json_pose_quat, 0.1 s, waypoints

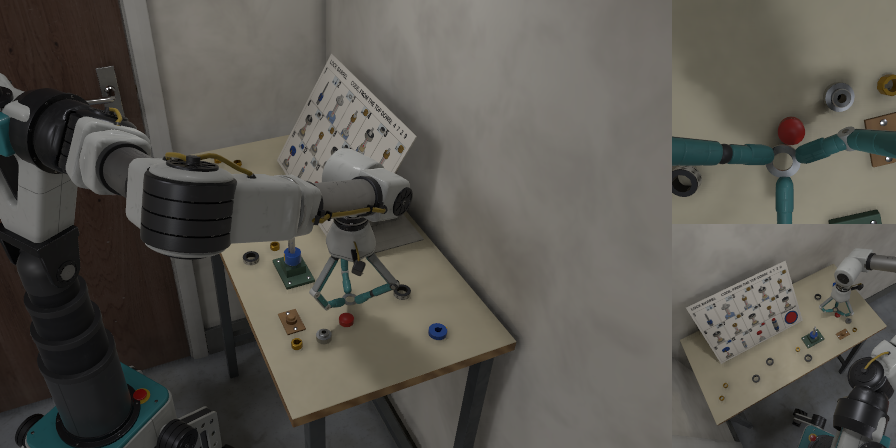R 219 -573 21, 0 0 -100, -15 99 0, 22, tips 0 -16 167, 15 9 168, -16 10 168. Base. Camera -523 -985 875, 68 40 -61, 51 -86 0
{"arm": {"position": [0.219, -0.573, 0.021], "rotation": [0.001, -0.077, 0.997, -0.001], "gripper": 0.022, "thumb": [0.000, -0.016, 0.167], "index": [0.015, 0.009, 0.168], "middle": [-0.016, 0.010, 0.168]}, "base": [0.000, 0.000, 0.000]}

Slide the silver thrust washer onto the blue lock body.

{"arm": {"position": [0.228, -0.542, 0.026], "rotation": [0.000, -0.077, 0.997, 0.000], "gripper": 0.008, "thumb": [0.000, -0.013, 0.165], "index": [0.010, 0.005, 0.165], "middle": [-0.010, 0.007, 0.165]}}
